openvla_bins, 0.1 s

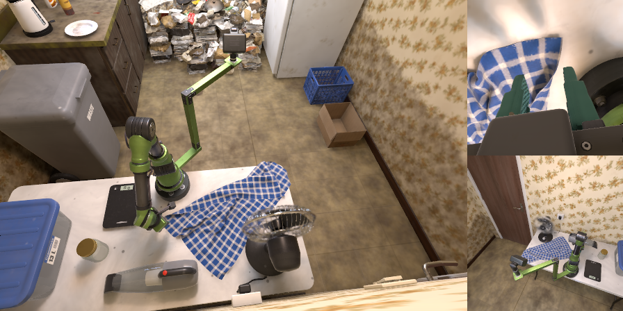R -313 283 991, -1 30 95, -72 -66 20, 40. Camera 1819, 3 -55 -84

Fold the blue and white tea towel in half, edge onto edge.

124 128 140 125 142 132 84
